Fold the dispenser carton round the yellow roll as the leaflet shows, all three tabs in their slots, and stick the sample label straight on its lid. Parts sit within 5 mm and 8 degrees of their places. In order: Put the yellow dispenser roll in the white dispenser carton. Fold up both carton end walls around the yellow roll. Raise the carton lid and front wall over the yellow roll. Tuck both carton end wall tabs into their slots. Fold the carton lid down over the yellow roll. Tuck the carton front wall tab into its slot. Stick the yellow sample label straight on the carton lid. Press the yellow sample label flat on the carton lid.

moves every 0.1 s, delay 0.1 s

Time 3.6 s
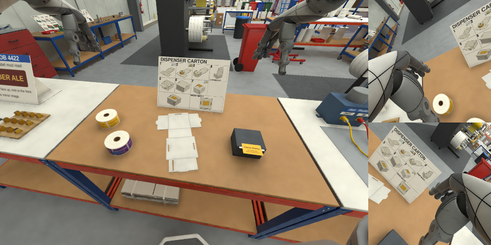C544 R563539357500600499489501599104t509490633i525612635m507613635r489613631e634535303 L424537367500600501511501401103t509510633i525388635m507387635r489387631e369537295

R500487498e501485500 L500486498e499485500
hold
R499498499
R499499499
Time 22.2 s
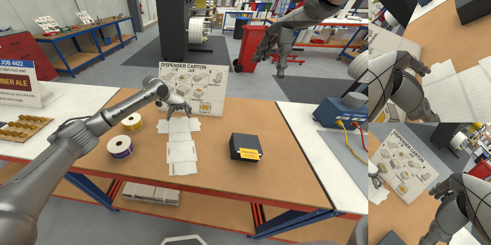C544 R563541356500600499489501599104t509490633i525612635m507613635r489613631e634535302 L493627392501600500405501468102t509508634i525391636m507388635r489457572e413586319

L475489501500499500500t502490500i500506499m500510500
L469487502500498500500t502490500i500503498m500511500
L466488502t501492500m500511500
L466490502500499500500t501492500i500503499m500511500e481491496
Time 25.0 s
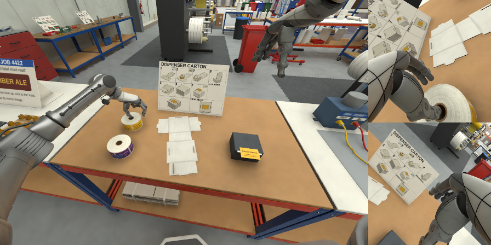C544 R563541356500600499489501599104t509490633i525612635m507613635r489613631e634535303 L433627397501600500408501460054t513484634i525414636m507414635r489457571e385582306

L500511498
L500514499
L500516499t500499500
L499517499
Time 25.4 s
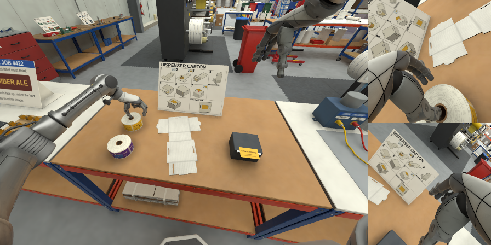C544 R563541357500600499489501599104t509490633i525612635m507613635r489613631e634535304 L433627398500600500408500460055t513486634i525414636m507414635r489457571e386582308

L499517499t500497500
hold
Lt501495501
hold
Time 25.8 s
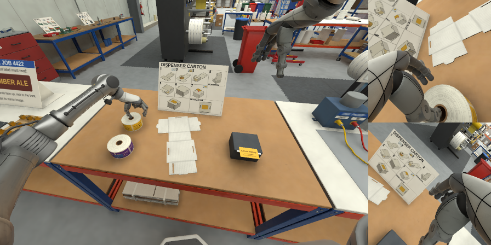C544 R563541357500600499489501599104t509490633i525612635m507613635r489613631e633535304 L433628399498600500408498460057t512487633i525414636m507414635r489457571e387582309

Lt501494501
Lt501493501
L498511498
L498505498t501493501
L496498498t501493501e495499496
L493492496t501493501
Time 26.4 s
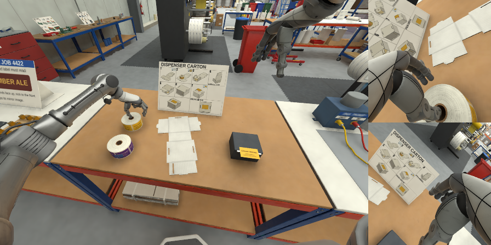C544 R563541357500600499489501599104t509490633i525612635m507613635r489613631e634535304 L433627398499600499408498460054t513485634i525414636m507414635r489457571e387582308

L490488494
L488487493t500502500
L488491493t499505499
L490495494
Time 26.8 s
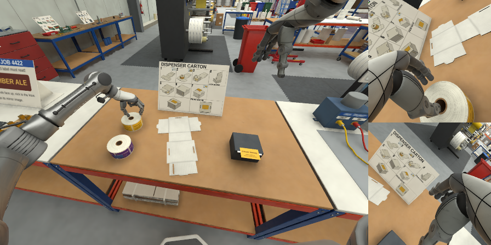C544 R563541356500600499489501599104t509490633i525612635m507613635r489613631e634535303 L430623396501600500408501460050t513480635i525414636m507414635r489457571e383580305

L493498496
hold
hold
hold
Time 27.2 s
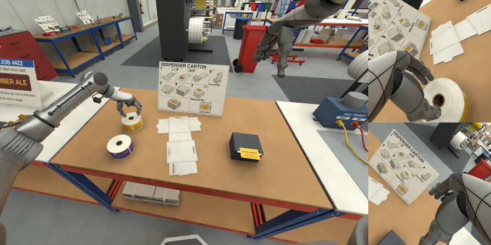C544 R563541356500600499489501599104t509490633i525612635m507613635r489613631e634535303 L427623394501600500408501460053t513484634i525414636m507414635r489457571e381580303

hold
Lt499505501i501492499m500497500r500500501
Lt496523500i500479496m500485498r500501511
Lt494539493i500460488m500466492r498478539
Lt494545482i499456481m500452481r497431547
Lt496533481m499464483r497403524
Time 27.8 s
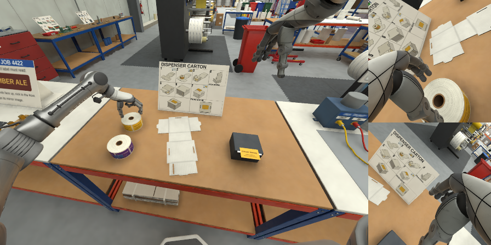C544 R563541356500600499489501599104t509490633i525612635m507613635r489613631e634535303 L427623394501600500408501460093t509505634i526393632m507399633r489456587e381580303

Lt498519486i499484488r501423499
Li500492493m500490492r503463487
Lm500494495r503489492
hold
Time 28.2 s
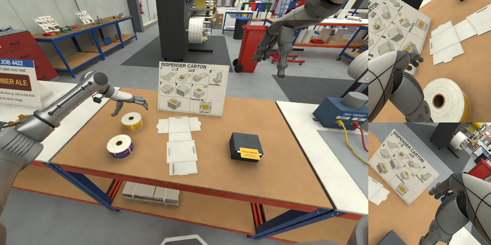C544 R563541356500600499489501599104t509490633i525612635m507613635r489613631e634535303 L427623394501600500408501460103t506539616i525360614m506362616r488361612e381580303

Li500501501m500502502r500500501
L497501497500500501500t500497502i500505505m500505505r500504505
L494503495499500502500
L491506493499500503500t500496503i500505505m500504504r500504504
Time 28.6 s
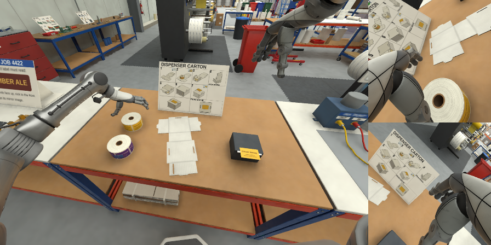C544 R563541356500600499489501599104t509490633i525612635m507613635r489613631e634535303 L427623394501600500408501460103t506539615i525359613m507360615r489359611e381580303

L490509492499500503500t500498501i500501501m500501501
L491511493499500504500t499494504i500503502m500502501
L494512495499500504500t500499501i500501501m500501501
L498512496499500502500t499498502i500502502m500502501
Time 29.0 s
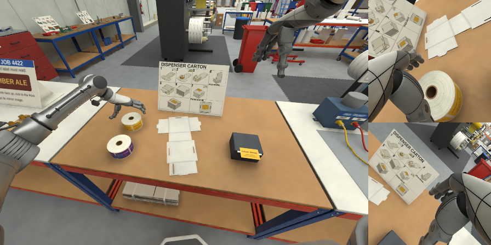C544 R563541356500600499489501599104t509490633i525612635m507613635r489613631e634535303 L423627392496600498408496460103t506535618i525364617m506364618r489363615e379581301

L499512497t500501498i500499500m500500501
L499510498t500501499m500499500
L500507499
L500504499
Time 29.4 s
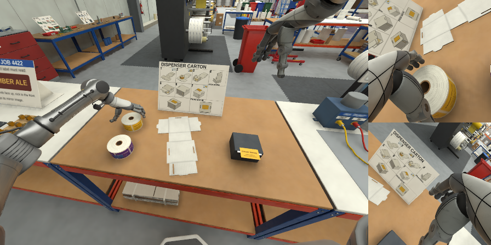C544 R563541356500600499489501599104t509490633i525612635m507613635r489613631e634535303 L422632391494600497409494460103t506534618i525364619m506364619r489363615e379583301

hold
hold
L501499498
hold
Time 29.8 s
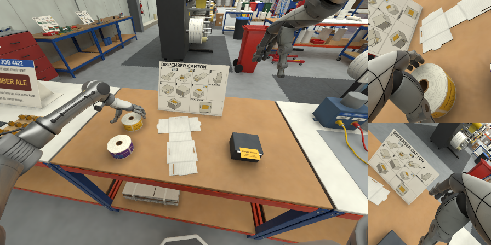C544 R563541356500600499489501599104t509490633i525612635m507613635r489613631e634535303 L422634391494600497409494460103t506534618i525364618m506364619r489363615e380583301

Lt500499501i500502502m500502502r500502501
Lt500497505i500506505m500506505r500505504
Lt500496505i500506505r500505504
Lt500494505i500507505m500506504r500504504
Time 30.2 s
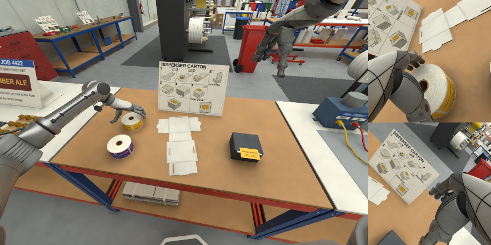C544 R563541356500600499489501599104t509490633i525612635m507613635r489613631e634535303 L422634391494600497409494460103t506533620i525366620m506366621r489365616e380583300

Lt501493503i500506504m500506504r500504504
Li500506504m500505504r500504504
Li500505503m500505503r500505504
Lt500499500i500504503m500505503r500506504
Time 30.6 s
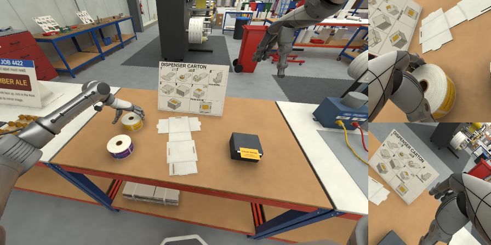C544 R563541356500600499489501599104t509490633i525612635m507613635r489613631e634535303 L422634391494600497409494460103t507526625i525374626m506373627r489371621e380583300

Li500504503m500501500r500506504
Lt500498500i500499500r500506504
Lt501495501i500498498m500499499r500505503
Lt501495502i500498498r500506503
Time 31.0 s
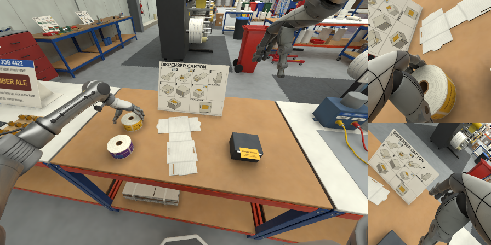C544 R563541356500600499489501599104t509490633i525612635m507613635r489613631e634535303 L423634391494600498408494460103t507523626i525377629m506375628r489378626e380583300

Lt501495502i500499499r500501500
Lt500495503
hold
hold
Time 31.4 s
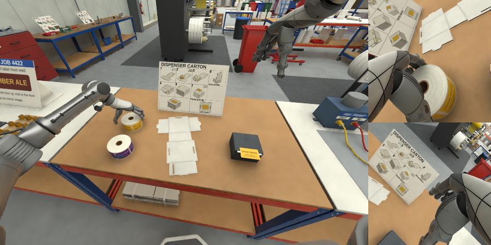C544 R563541356500600499489501599104t509490633i525612635m507613635r489613631e634535303 L423634391494600497408494460103t508517629i525375627m506375627r489379627e380583300

Lt500497502
Lt500504497
Lt499505497
Lt499506496
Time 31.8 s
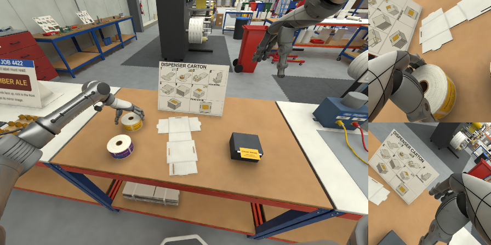C544 R563541356500600499489501599104t509490633i525612635m507613635r489613631e634535303 L422634391494600497409494460103t508514631i525375627m506375627r489379627e380583300

Lt500500501
Lt500496503
Lt500496502
Lt500502498
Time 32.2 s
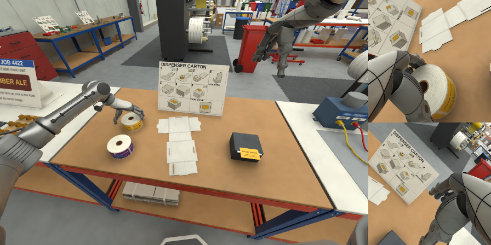C544 R563541356500600499489501599104t509490633i525612635m507613635r489613631e634535303 L422634391494600497409494460103t508518629i525375627m506375627r489379627e380583300

hold
Lt500502499
Lt500497502
hold
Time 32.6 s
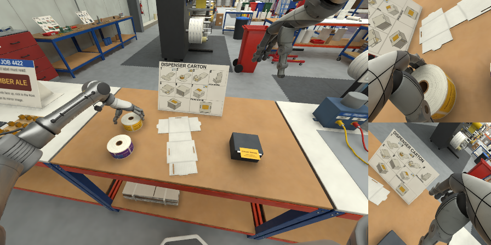C544 R563541356500600499489501599104t509490633i525612635m507613635r489613631e634535303 L423634391494600497408494460103t508519628i525375627m506375627r489379627e380583300

Lt500496502
Lt500502498
Lt500504498
Lt500503498
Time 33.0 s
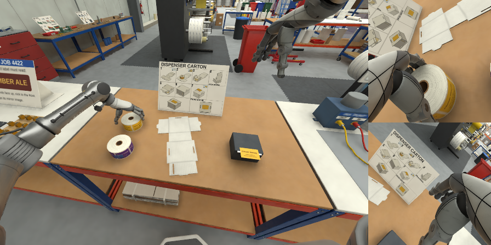C544 R563541356500600499489501599104t509490633i525612635m507613635r489613631e634535303 L423634391494600497409494460103t508515630i525375627m506375627r489379627e380583300

Lt500498502
Lt500495503
hold
Lt500501500
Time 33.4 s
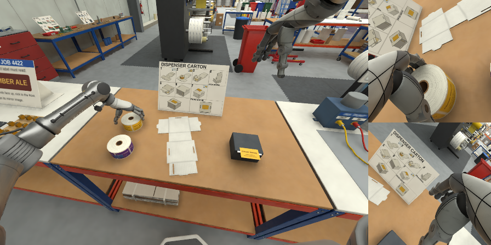C544 R563541356500600499489501599104t509490633i525612635m507613635r489613631e634535303 L423634391494600497409494460103t508516630i525375627m506375627r489379627e380583300

Lt499506496
hold
hold
Lt500498501
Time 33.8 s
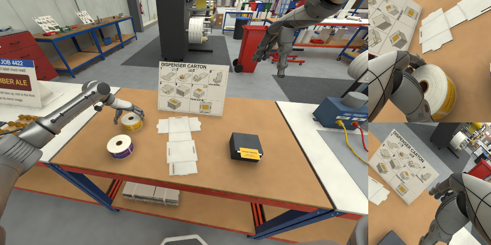C544 R563541356500600499489501599104t509490633i525612635m507613635r489613631e634535303 L423634391494600497408494460103t508519628i525375627m506375627r489379627e380583300

Lt500496503
hold
Lt500500499
Lt500503498
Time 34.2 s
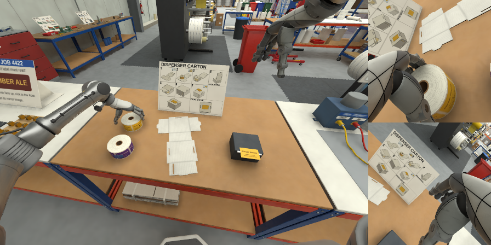C544 R563541356500600499489501599104t509490633i525612635m507613635r489613631e634535303 L423634391494600497409494460103t508517630i525375627m506375627r489379627e380583300

hold
Lt500499501
Lt501495503
Lt501494503
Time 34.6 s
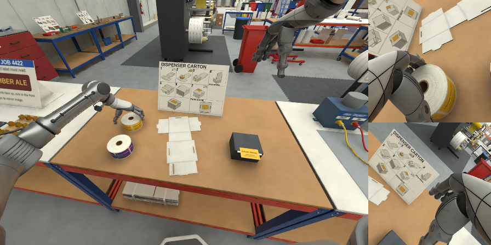C544 R563541356500600499489501599104t509490633i525612635m507613635r489613631e634535303 L423634391494600497409494460103t508519628i525375627m506375627r489379627e380583300

Lt500501499
Lt500505497
Lt500505497
Lt500499501
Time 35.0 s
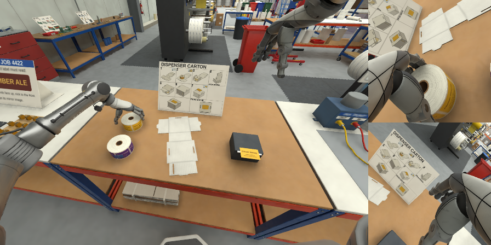C544 R563541356500600499489501599104t509490633i525612635m507613635r489613631e634535303 L423634391494600497409494460103t508517629i525375627m506375627r489379627e380583300

Lt500496502
hold
Lt500501499
Lt500501499
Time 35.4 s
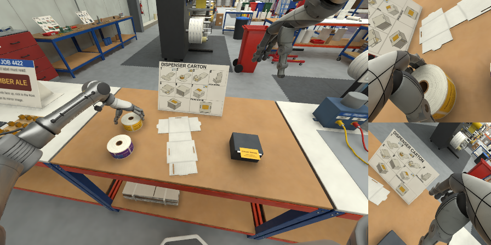C544 R563541356500600499489501599104t509490633i525612635m507613635r489613631e634535303 L423634391494600497409494460103t508516630i525375627m506375627r489379627e380583300

Lt500498501
hold
Lt500497502
Lt500498502
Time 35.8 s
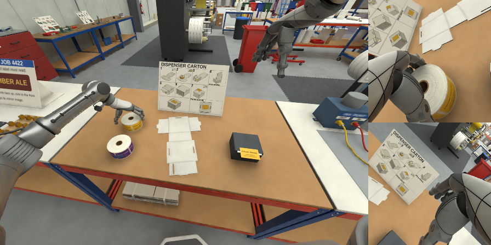C544 R563541356500600499489501599104t509490633i525612635m507613635r489613631e634535303 L423634391494600497409494460103t508515630i525375627m506375627r489379627e380583300

Lt500498502
Lt499506496
hold
Lt500503498
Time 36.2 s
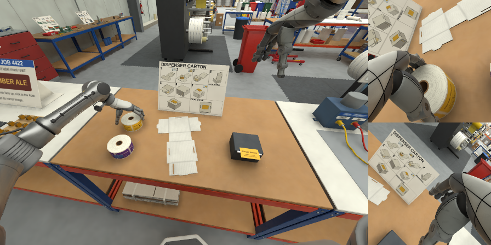C544 R563541356500600499489501599104t509490633i525612635m507613635r489613631e634535303 L423634391494600497408494460103t508514632i525375627m506375627r489379627e380583300

Lt500496502
Lt500497502
Lt500499500
Lt500504497
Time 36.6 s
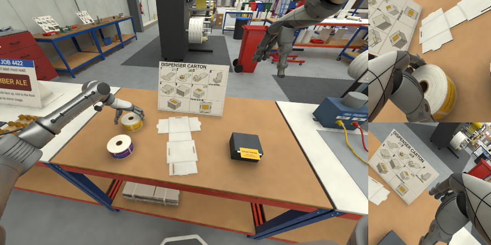C544 R563541356500600499489501599104t509490633i525612635m507613635r489613631e634535303 L423634391494600497409494460103t508515630i525375627m506375627r489379627e380583300

hold
Lt500501500
Lt500497503
Lt500496503
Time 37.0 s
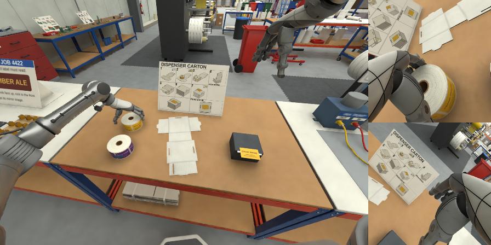C544 R563541356500600499489501599104t509490633i525612635m507613635r489613631e634535303 L423634391494600497409494460103t508519628i525375627m506375627r489379627e380583300

Lt500499500
Lt500505496
Lt499505497
Lt500501499
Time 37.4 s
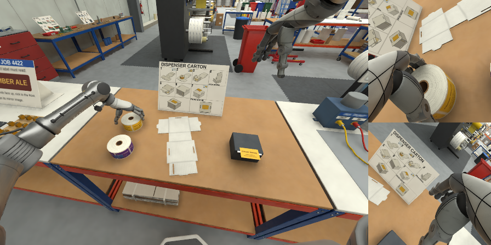C544 R563541356500600499489501599104t509490633i525612635m507613635r489613631e634535303 L423634391494600497409494460103t508517629i525375627m506375627r489379627e380583300

Lt500496502
hold
Lt500496502
Lt500497502
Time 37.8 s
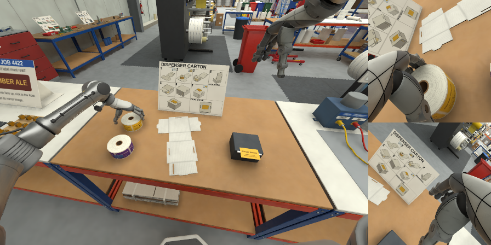C544 R563541356500600499489501599104t509490633i525612635m507613635r489613631e634535303 L423634391494600497409494460103t508517629i525375627m506375627r489379627e380583300

hold
Lt500498502
Lt499506497
Lt499507496
